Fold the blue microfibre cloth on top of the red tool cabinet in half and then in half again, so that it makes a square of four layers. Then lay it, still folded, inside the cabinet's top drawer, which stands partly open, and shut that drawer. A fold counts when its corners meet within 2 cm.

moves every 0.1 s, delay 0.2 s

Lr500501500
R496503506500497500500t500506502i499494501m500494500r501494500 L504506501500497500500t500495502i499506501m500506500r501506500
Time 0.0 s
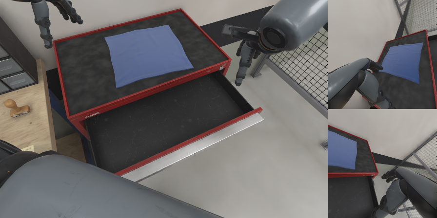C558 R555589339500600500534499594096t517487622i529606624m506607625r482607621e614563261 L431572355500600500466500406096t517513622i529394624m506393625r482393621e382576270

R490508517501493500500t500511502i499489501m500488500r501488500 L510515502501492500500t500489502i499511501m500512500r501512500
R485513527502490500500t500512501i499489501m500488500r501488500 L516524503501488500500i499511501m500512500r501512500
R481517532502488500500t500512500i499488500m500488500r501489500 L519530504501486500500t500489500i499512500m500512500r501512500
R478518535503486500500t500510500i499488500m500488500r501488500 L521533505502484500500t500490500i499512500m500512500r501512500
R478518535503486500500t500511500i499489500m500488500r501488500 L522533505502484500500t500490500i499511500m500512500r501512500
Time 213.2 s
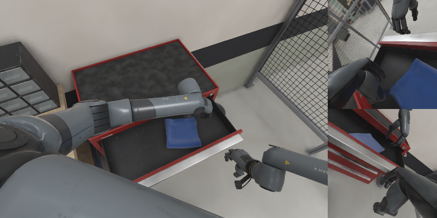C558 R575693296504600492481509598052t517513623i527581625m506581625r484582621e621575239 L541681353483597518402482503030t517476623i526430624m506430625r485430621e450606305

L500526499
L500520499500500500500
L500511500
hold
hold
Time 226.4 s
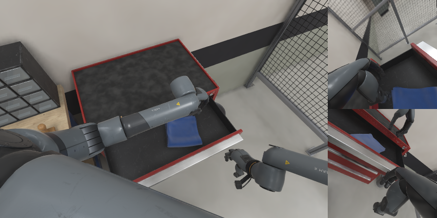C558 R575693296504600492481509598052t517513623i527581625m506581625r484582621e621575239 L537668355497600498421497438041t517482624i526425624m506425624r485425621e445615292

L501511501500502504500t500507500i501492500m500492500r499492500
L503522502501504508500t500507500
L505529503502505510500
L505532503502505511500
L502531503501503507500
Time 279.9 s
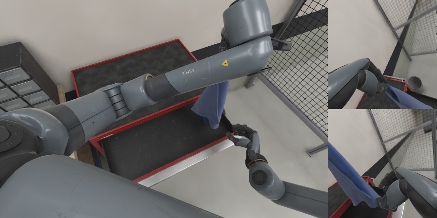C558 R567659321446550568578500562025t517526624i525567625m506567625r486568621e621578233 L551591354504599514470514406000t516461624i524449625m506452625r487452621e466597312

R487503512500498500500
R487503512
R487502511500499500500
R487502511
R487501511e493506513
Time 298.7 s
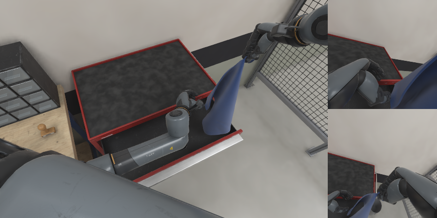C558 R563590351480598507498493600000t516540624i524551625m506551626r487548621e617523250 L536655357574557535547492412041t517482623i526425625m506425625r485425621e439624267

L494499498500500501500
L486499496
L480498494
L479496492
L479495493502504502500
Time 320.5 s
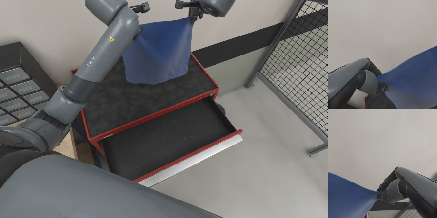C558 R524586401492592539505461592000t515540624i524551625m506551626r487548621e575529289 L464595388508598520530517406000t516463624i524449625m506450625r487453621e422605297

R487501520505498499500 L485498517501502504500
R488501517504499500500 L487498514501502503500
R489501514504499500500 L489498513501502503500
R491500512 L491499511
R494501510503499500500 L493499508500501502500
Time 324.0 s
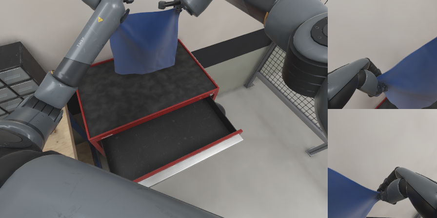C558 R512588417491587549500451587000t515540624i524551625m506551626r487548621e555543294 L452594403499598520523520405000t516463624i524449625m506450625r487453621e419599302

R500518498 L502519496
R501524494499500499500 L503525492499500500500
R502525490497499499500 L503526489498500500500
R504524485496499499500 L504525485497499499500
R506522480496499498500 L506522482497499499500
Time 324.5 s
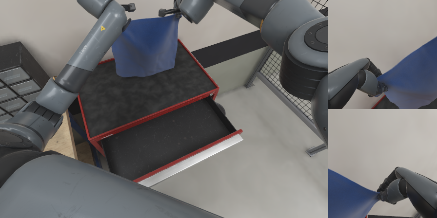C558 R512595416492587549499451587000t515540624i524551625m506551626r487548621e555545294 L453601401499598520523520405000t516463624i524449625m506450625r487453621e419602299

R507519477495499498500 L506519480497499500500e496507488
R507518475494499498500 L506518479496499500500
R507518474494498498500 L506516478495499500500
R507517474494498498500 L507516477495499500500
R507516475494499498500 L507516477496499500500
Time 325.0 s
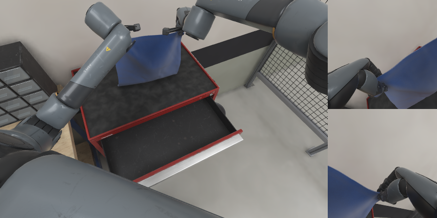C558 R515607406493591541496458591000t515540624i524551625m506551626r487548621e563541294 L456613391500599514524514404000t516463624i524450625m506450625r487453621e417607291

R507516474495499498500 L507515477496499500500
R507514474495499498500 L507514476496500499500
R507514473494499498500 L506513475496500499500
R507513474494498498500 L506512475496499500500
R507512476495498498500 L507511477496499500500
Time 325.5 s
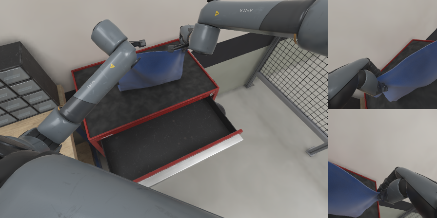C558 R519616392496594532493467594000t516540624i524551625m506551626r487548621e572537291 L459621379500600506526506404000t516463624i524450625m506450625r487453621e417611283

R506509481496499498500 L506510482496499500500
R504507485497500499500 L504507487i498523489
R502504492 L502504492
L500501497499500500500
hold
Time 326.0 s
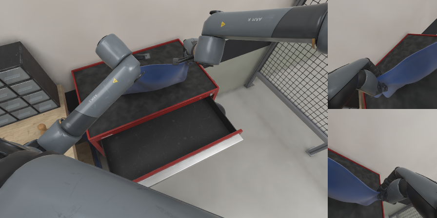C558 R522621380498597525490475596000t516540624i524551625m506551626r487548621e578535289 L462627368500600501527501404000t516463624i524450625m506450625r487453621e417614277

R500500500499499500500 L500500501
hold
hold
R500500500
hold
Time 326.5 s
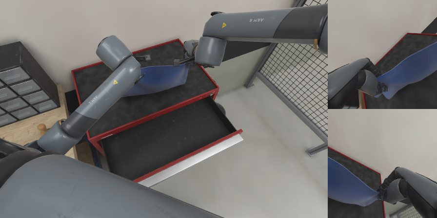C558 R523622379498597524490476597000t516540624i524551625m506551626r487548621e579535289 L463627367500600500527500404000t516463624i524451625m506450625r487453621e418614277

hold
hold
hold
R500503499e497501501 L500503500e498502500
R500511499e497508501 L500511499e498509500
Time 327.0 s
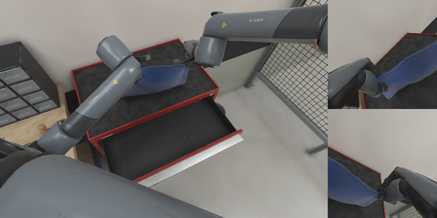C558 R523622379498597524490476597000t516540624i524551625m506551626r487548621e579535289 L463627367500600500527500404000t516463624i524451625m506450625r487453621e418614277

R500519500e498518501 L500519499e498517499
R500525500e499524501 L500524500e499521498
R500525500e499524501 L500525501e500521498
R500522500e499521500 L500522500e500521499
R500518500e500520500 L500519499e500521500
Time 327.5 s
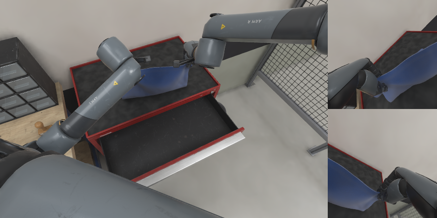C558 R523623379498597524489476597000t516540624i524551625m506551626r487548621e578535290 L463629367500600500527500404000t516463624i524451625m506450625r487453621e417614277

R500513499e501516499 L500513499e500520502
Re501508499 Le500511502
L500500500
hold
hold
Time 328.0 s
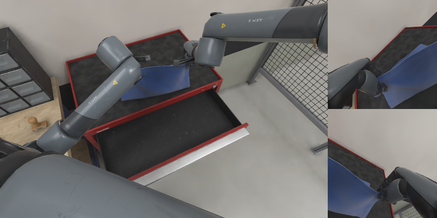C558 R523622379498597524489476597000t515540624i524551625m506551626r487548621e578534289 L463627367500600500527500404000t516463624i524451625m506450625r487453621e417614277

hold
hold
hold
R500499500e500501500 L500499500e500503501
Re501502499 Le500506503
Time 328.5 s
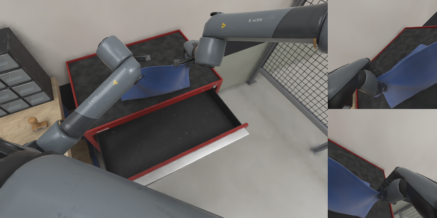C558 R523622379498597524489476597000t515540624i524551625m506551626r487548621e578534289 L463628367500600500527500404000t516463624i524450625m506450625r487453621e417614277

Re501504498 Le501509505
Re502505498 Le501511506
Re502506497 Le501514507
Re502507496 Le502515509
Re503508496 Le502516510
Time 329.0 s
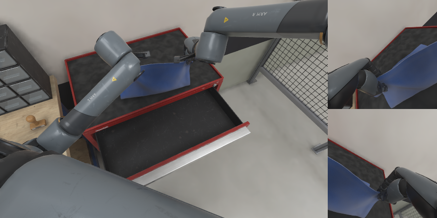C558 R523618379498597524490476597000t515540624i524551625m506551626r487548621e579532289 L463623367500600500527500404000t516463624i524450625m506450625r487453621e417613279

Re503509496 Le503517511
Re503510496 L500499500e503517511
Re503510496 Le503516511
Re503510496 Le504516511
Re502511496 Le504515511
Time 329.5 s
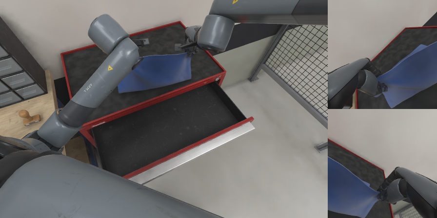C558 R523607379498597524489476597000t515540624i524551625m506551626r487548621e580526286 L463613367500600500527500404000t516463624i524450625m506450625r487453621e419612284

Re502510496 L501500500e503513510
R500500500e502508497 Le502510508
Re501507498 L500500500e502508506
Re500505499 Le501506504
R500501500 L500501500
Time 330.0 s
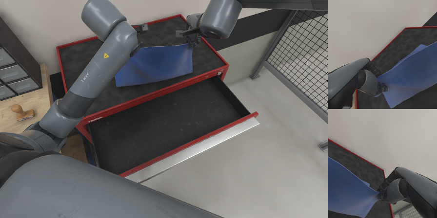C558 R523598379498597524489476597000t515540624i524551625m506551626r487548621e581521284 L463603367500600500527500404000t516463624i524450625m506450625r487453621e420610289

hold
hold
hold
L500500500
hold
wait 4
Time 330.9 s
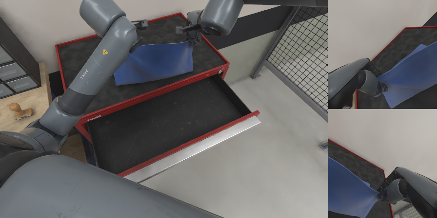C558 R523596379498597524489476597000t515540624i524551625m506551626r487548621e582521284 L463602367500600500527500404000t516463624i524450625m506450625r487453621e421609290

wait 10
R496508508503499500500 L498507502500499500500
R492516518505499501500 L496514505
R489522522506498501500 L495518507500498500500
R488522524507497501500 L495519507
R489523524507497501500 L495519507500498500500
R489523524507497501500 L495518506
